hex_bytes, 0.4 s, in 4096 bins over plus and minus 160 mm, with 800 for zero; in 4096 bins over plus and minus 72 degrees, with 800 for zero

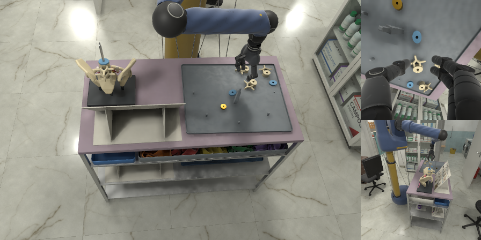R 402 1159 972, 4 100 1, -42 1 91, 50, tips 0 -37 177, 15 35 178, -15 35 178. Base. Camera 2159, 5 86 51, 100 -6 0

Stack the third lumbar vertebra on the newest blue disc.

4C07689EC7F18327AEAB9800800800800800800800800800800800800
